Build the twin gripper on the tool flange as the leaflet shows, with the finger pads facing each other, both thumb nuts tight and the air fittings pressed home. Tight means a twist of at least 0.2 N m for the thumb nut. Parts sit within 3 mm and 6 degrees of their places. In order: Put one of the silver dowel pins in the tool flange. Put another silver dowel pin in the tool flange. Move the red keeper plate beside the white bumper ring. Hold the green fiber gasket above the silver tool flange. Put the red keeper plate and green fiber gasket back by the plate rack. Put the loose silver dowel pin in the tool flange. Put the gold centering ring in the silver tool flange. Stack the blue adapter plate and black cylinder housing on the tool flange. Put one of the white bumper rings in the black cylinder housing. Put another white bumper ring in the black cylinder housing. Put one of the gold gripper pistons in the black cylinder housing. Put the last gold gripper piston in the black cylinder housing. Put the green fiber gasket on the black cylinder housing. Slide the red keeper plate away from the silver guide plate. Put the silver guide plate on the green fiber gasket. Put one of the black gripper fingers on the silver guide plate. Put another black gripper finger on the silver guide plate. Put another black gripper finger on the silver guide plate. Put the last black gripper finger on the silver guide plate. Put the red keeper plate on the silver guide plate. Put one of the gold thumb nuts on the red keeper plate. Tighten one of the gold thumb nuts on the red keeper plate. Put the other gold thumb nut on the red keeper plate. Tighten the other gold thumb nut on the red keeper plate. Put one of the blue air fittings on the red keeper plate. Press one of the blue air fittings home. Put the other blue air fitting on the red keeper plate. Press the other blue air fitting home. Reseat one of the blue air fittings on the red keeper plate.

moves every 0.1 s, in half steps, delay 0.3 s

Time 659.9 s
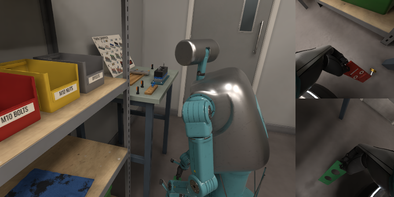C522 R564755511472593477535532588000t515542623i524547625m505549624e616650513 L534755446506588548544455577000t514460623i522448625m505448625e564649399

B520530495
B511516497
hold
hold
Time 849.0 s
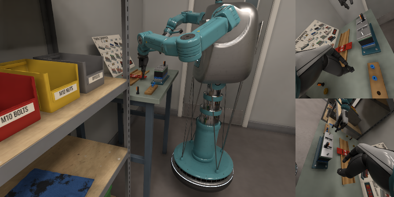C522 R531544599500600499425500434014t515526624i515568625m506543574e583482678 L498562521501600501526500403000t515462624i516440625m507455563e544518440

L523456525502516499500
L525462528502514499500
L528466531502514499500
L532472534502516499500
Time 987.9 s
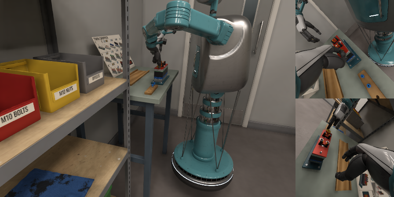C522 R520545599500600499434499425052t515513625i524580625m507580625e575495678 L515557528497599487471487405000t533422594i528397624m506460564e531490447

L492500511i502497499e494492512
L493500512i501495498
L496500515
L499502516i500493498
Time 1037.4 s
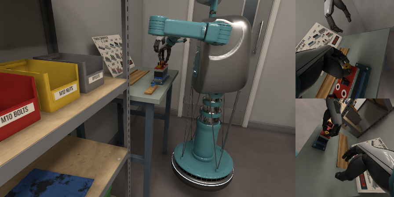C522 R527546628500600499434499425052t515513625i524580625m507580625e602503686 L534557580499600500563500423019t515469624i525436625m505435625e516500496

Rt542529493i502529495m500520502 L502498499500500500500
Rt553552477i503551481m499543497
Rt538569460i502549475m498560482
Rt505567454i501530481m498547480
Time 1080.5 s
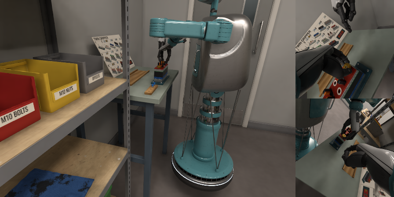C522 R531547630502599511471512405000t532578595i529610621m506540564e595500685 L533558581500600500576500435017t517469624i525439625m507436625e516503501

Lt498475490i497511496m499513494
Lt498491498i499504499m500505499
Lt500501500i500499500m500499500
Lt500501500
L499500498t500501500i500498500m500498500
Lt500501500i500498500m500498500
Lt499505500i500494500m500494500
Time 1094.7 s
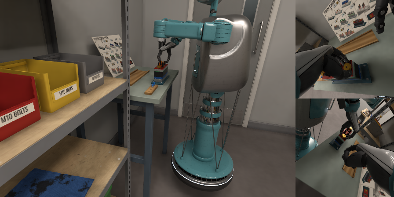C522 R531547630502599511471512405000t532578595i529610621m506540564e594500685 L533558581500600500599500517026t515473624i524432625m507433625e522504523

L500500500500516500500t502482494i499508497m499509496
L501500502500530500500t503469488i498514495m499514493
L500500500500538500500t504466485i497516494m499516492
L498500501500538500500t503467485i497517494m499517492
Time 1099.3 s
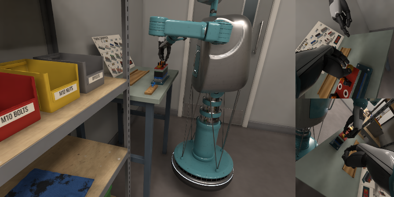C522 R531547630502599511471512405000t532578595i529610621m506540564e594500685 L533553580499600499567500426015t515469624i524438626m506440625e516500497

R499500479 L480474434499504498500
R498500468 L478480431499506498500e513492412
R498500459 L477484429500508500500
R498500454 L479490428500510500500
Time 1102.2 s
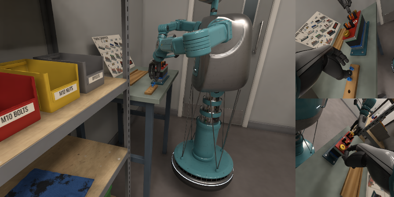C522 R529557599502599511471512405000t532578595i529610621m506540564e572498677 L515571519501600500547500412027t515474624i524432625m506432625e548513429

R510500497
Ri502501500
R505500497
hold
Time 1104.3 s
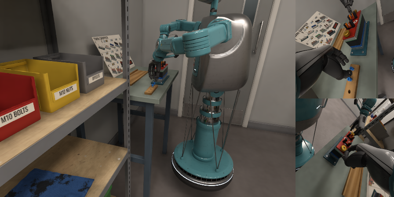C522 R531557599502599512469512406000t532578595i525608621m506540564e573498678 L515571519501600500547500412027t515474624i524432625m506432625e548513429

Ri513504498
Ri514505497
hold
R515502495i515505497
Ri515505497
R518500496i515504497
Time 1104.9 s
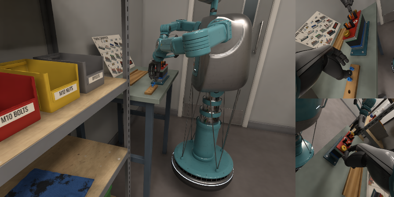C522 R532557599502599511468511406000t532578595i526608622m506540564e573498678 L515571519501600500547500412027t515474624i524432625m506432625e548513429

R518500496i516504496
Ri516504496
Ri516503497
R516500492i516502497
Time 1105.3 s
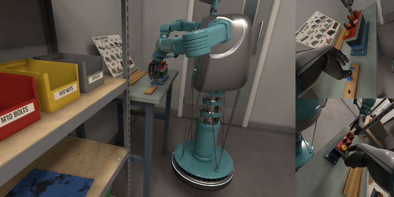C522 R532557600502599512467511406000t532578595i527610621m506540564e574498678 L515571519501600500547500412027t515474624i524432625m506432625e548513429

hold
Ri516501498
R517500494i516501498
R516500497
R516500497i516500498
R517500498
hold
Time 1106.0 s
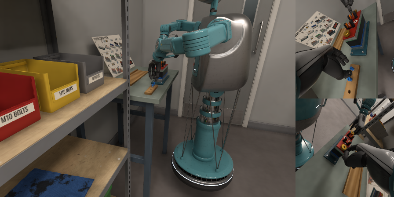C522 R532557600502599512467512406000t532578595i529612621m506540564e574498678 L515571519501600500547500412027t515474624i524432625m506432625e548513429

hold
R517498494i514497499
hold
Ri514496500
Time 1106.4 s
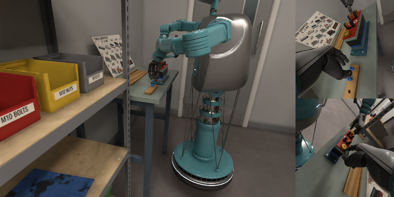C522 R532557601502599512467512406000t532578595i530614620m506540564e575498679 L515571519501600500547500412027t515474624i524432625m506432625e548513429

R516498497i513494500
R517498498i513494501
R518498500i513493501
R518498500
R518500500i512492501
Ri512491502
Ri512490502
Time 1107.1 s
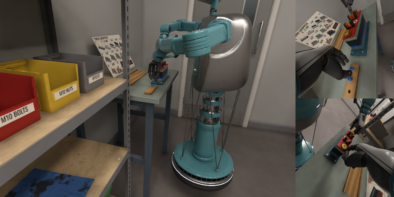C522 R532557601502599512467512406000t532578595i530614620m506540564e575498679 L515571519501600500547500412027t515474624i524432625m506432625e548513429

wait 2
R513498498i511489503
R506498499i510490502
R489500501i496501501
R485502501i490505500
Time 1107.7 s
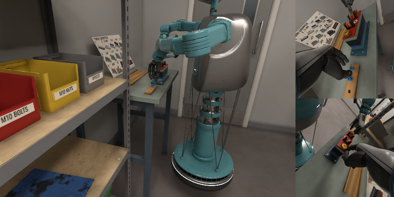C522 R532557601502599512467512406000t532578595i531612620m506540564e576499679 L515571519501600500547500412027t515474624i524432625m506432625e548513429

R487498502i490506499
R488494503
R490484507i497502499
R493472508
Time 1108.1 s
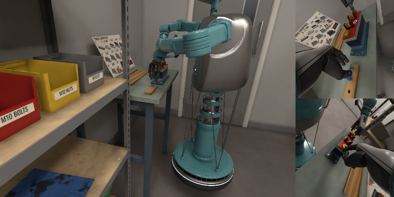C522 R532557601503599511471512405000t532578595i536606622m506540564e575499679 L515571519501600500547500412027t515474624i524432625m506432625e548513429

R495464513
R497462517
R500468518
R501476515
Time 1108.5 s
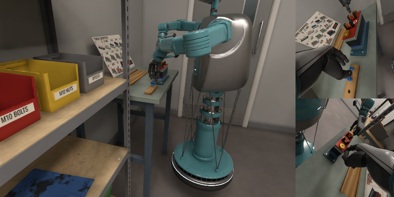C522 R529554603502599511471512405000t532578595i529610621m506540564e575498678 L515571519501600500547500412027t515474624i524432625m506432625e548513429

R500488509
hold
hold
L500508504501500502500
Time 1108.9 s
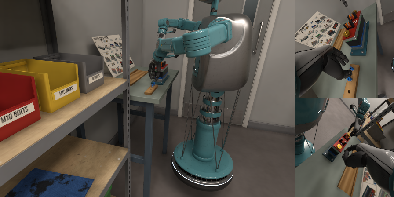C522 R529547606502599511471511405000t532578595i529610621m506540564e578496680 L515571519501600500547500412027t515474624i524432625m506432625e548513429

L501518506
L502520504
L500518500
L499510498
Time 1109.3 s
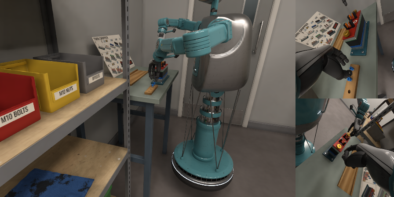C522 R529546606502599511471512405000t532578595i529610621m506540564e578496680 L515572519500600501547501412027t515474624i524432625m506432625e548513430

hold
L500500500
hold
L500502500
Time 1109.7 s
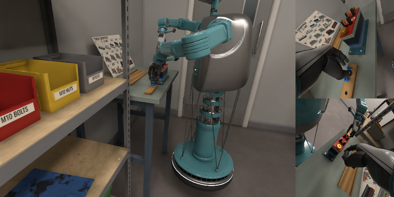C522 R529546606502599511471512405000t532578595i529610621m506540564e578496680 L515575520500600501547501412027t515474624i524432625m506432625e548515430

L502506499501500502500
L502508499t500499500i500501500m500501500
L502510499
L500510500t500498500i500502500m500502500
L500506500t500496499i499502499m500502499
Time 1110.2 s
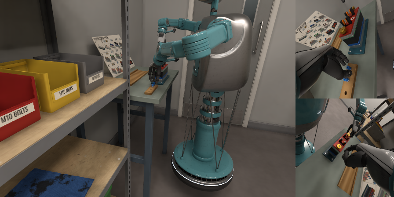C522 R529546606502599511471512405000t532578595i529610621m506540564e578496680 L515576520499600501547501412027t515474624i524432625m506432625e548515430

L500504500t500499500i500501500m500501500
hold
Lt500497500i500503500m500504500
Lt500496500i500505500m500505500
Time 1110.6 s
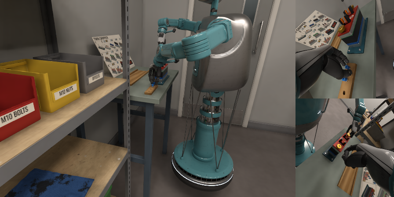C522 R529546606502599511471512405000t532578595i529610621m506540564e578496680 L515578520499600501547502412023t515472624i524434625m506434625e548516430

Li500505500m500505500
Lt500497500i500504500m500505500
Lt500497500i500505500m500505500
Lt500497500i500505500m500505500
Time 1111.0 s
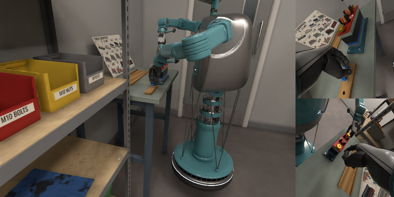C522 R529546606502599511471512405000t532578595i529610621m506540564e578496680 L515578520499600501547501412017t515469624i524437625m506438625e548516430

Lt500497500i500505500m500505500
Lt500496500i500505500m500501500
Lt499501500i500505500
Lt499500500i500503500m500502499
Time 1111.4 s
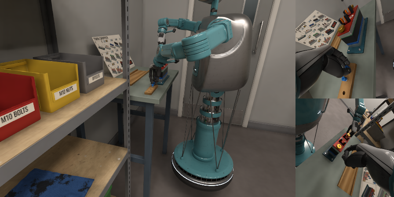C522 R529546606502599511471512405000t532578595i529610621m506540564e578496680 L515578520499600501547502412008t516466624i524443625m506443626e548516430

Lt500496499i499501499m500505498
Lt501491498i499501499m500506498
hold
L500498500i500502499
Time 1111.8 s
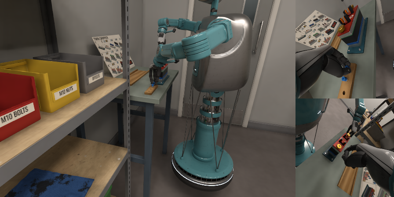C522 R529546606502599511471512405000t532578595i529610621m506540564e578496680 L515578520499600501547502412006t515466625i524447626m506444626e548516430

L500496500t500493498
L500492500i499503499
L500488500
L500484500
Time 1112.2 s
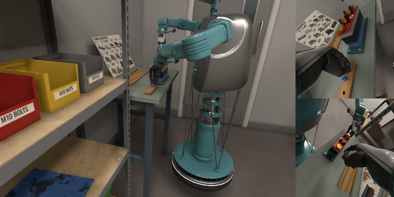C522 R529546606502599511471512405000t532578595i529610621m506540564e578496680 L515578520499600501547501412004t516464624i524446625m507444626e548516430

L500482500
L501478502
L501472502e495482498
Re500494500 L500474500
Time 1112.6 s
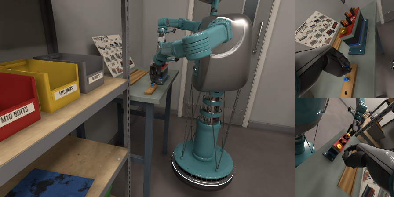C522 R529546606502599511471512405000t532578595i529610621m506540564e578496680 L515575520499600501547501412004t516464624i523446625m507444626e548515430

hold
hold
hold
hold
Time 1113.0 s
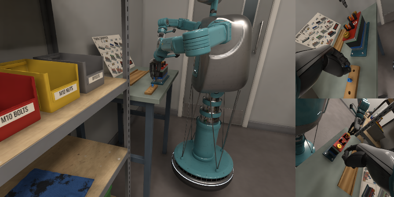C522 R529546606502599511471512405000t532578595i529610621m506540564e578495680 L515570520499600501547502412004t516464624i523446625m507444626e548512429

hold
L499470503
L500442504
L502434508
L501434511
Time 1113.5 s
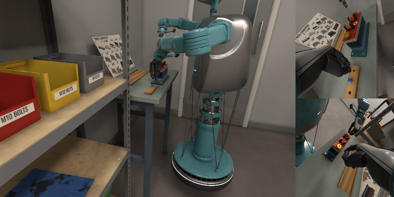C522 R529546606502599511471512405000t532578595i529610621m506540564e578495680 L515569520499600501547501412004t516464624i523446625m507445626e548512429

L502436517500494500500t499493498i500502499
L504438522500486500500
L506442531500478500500
L505446538499470498500
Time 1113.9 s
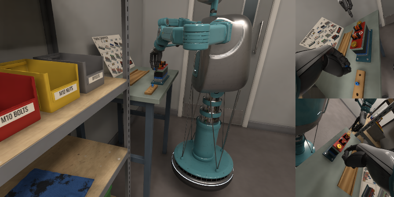C522 R529546606502599511471512405000t532578595i529610621m506540564e578495680 L515555522499600501548502412004t516464624i523446625m507445626e547507430

L507454548499468498500
L509464556500468500500t499491497m499506497e441464566
Re500500500 L512478561500468500500t499490497i499503499m499507497
L511488565500468500500
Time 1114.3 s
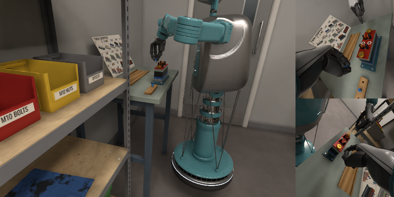C522 R529546606502599511471512405000t532578595i529610621m506540564e578495680 L517542529499600501563501422004t516464624i524447625m507444626e540502435

L512494567500468500500
L513502565500468500500
L511508565500466500500
L513514565500466500500
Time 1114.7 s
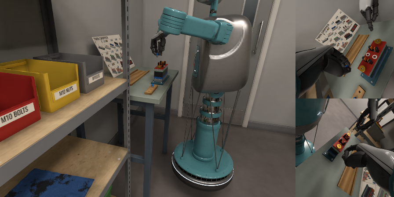C522 R529546606502599511471512405000t532578595i529610621m506540564e578495680 L519538543499600500580501439003t516464624i524447625m506445626e527494452

L514522562500468500500
L513528556502470499500
L510530540502482499500
L507526523501494502500
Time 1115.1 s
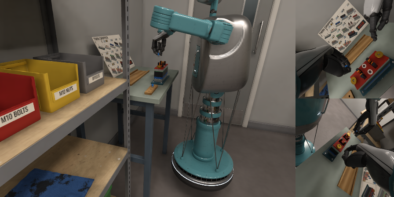C522 R529546606502599511471512405000t532578595i529610621m506540564e578495680 L522541558500600500593500464003t516464624i524447625m506445626e517491481

L504516509t499492497i500502499
Lt499494498i500501500m500506498
hold
L500500500
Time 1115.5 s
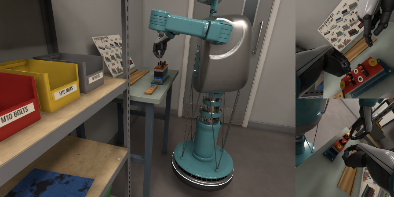C522 R529546606502599511471512405000t532578595i529610621m506540564e578495680 L524546564499600500596501472003t516464624i524447625m506445626e516494491

L500502500m499506497
L500508500
L500516500
L500524500
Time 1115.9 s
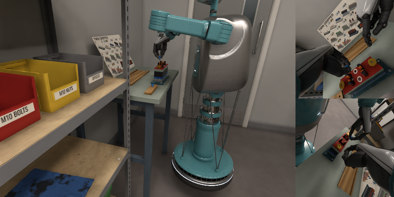C522 R529546606502599511471512405000t532578595i529610621m506540564e578495680 L524546564499600500596501472004t516464624i524446625m507445626e516494491

L502526499
L501526497
L500522500
L498518501
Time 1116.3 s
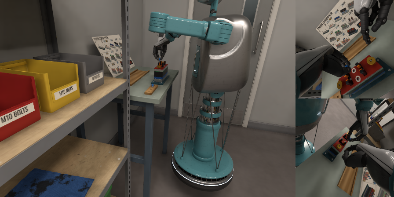C522 R529546606502599511471512405000t532578595i529610621m506540564e578495680 L524550564499600500596501472004t516464624i524446625m506445626e516496491

L498512501
hold
hold
hold
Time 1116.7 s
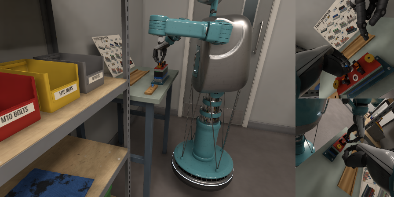C522 R529546606502599511471512405000t532578595i529610621m506540564e578495680 L524555564499600500596501472004t516464624i524446625m506445626e516499492

L500502500
hold
L500504500
hold
L500504500
hold
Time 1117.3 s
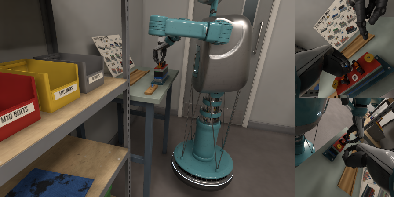C522 R529546606502599511471512405000t532578595i529610621m506540564e578495680 L524556564499600500596501472004t516464624i524446625m506445626e516500492

L500504500
hold
hold
hold
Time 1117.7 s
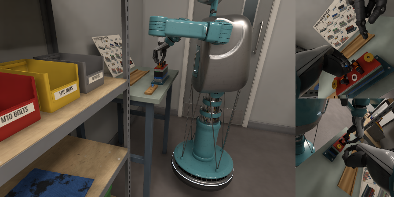C522 R529546606502599511471512405000t532578595i529610621m506540564e578495680 L524556564499600500596501472004t516464624i524446625m506445626e516500492

L500502500
L500504500
L500504500
L500504500
L500506500t498492497i499503499m500506497
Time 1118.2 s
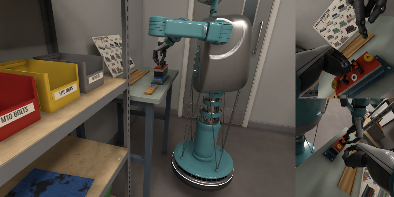C522 R529546606502599511471512405000t532578595i529610621m506540564e578495680 L524557564499600500596501472004t516464624i524446625m506445626e516501492

L499506498t498491497
L499506498t499490497
hold
L500506500499500498500
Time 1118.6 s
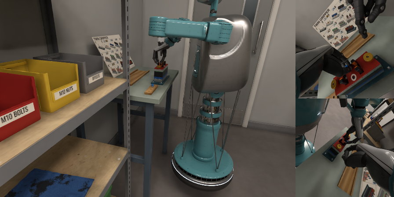C522 R529546606502599511471512405000t532578595i529610621m506540564e578495680 L524557564499600500596501472004t516464624i524447625m506446626e516501492

hold
hold
Lt499492498m500505498
Lt500497499i500501499m500502499
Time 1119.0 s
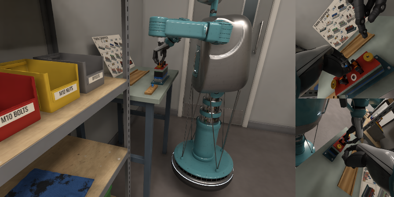C522 R529546606502599511471512405000t532578595i529610621m506540564e578495680 L524557564499600500596501472003t516464624i524447625m506446625e516501492

Lt500501500i500499500m500499500
Lt500501500i500498500m500498500
Lt500502500i500497500m500498500
Lt500502500i500497500m500497500
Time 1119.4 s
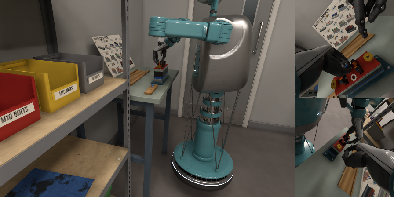C522 R529546606502599511471512405000t532578595i529610621m506540564e578495680 L524557564500600500596501472004t516465624i524447625m506446625e516501492

Lt500506500i500492500m500492500
Li500491500m500492500
Lt500503500
hold
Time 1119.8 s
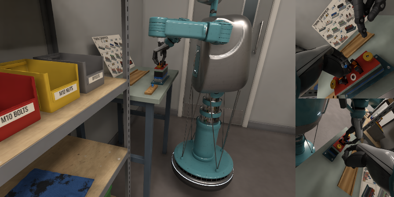C522 R529546606502599511471512405000t532578595i529610621m506540564e578495680 L524558564500600500596500472009t516467624i524444625m506443625e515502492

L500496500
L500486500e502484499
L500474500t499502500i500497500m500497500
L501466497
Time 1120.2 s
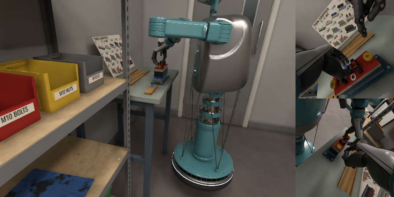C522 R529546606502599511471512405000t532578595i529610621m506540564e578495680 L524558564500600500596500472021t516471624i524436625m506435625e515502492

L499468494
L498478496
Lt500501500
hold
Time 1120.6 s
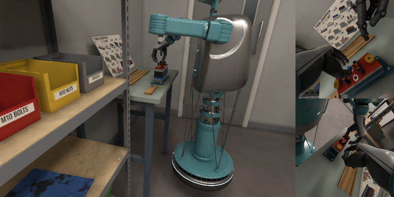C522 R529546606502599511471512405000t532578595i529610621m506540564e578495680 L524553564500600500596500472024t515472624i524433625m506433625e516498491

hold
L494476478500504500500
R499500498 L490452456500510500500
R499498489 L487452440500520500500
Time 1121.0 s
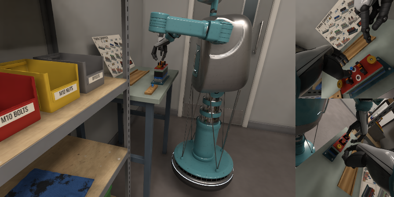C522 R529546606502599511471512405000t532578595i529610621m506540564e578495680 L524550564500600500596500472026t515474624i524432625m506432625e516496490

R498500481 L486464434500528500500
R495500471 L485476427500532500500e535496379
R494498461 L486486425500534500500
R493498457 L485494423500534500500
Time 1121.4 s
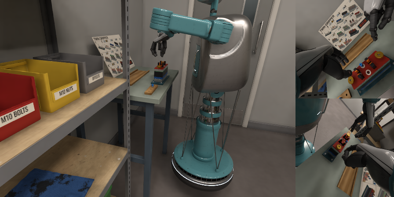C522 R529546605502599511471512405000t532578595i529610621m506540564e576495679 L521541552500600500591501459026t515474624i524432625m506432625e519493472

R493500457 L485500423500534500500
R493502457 L483508424500534500500
R493502457 L484520426498534501500
R493502457 L484532430498534501500
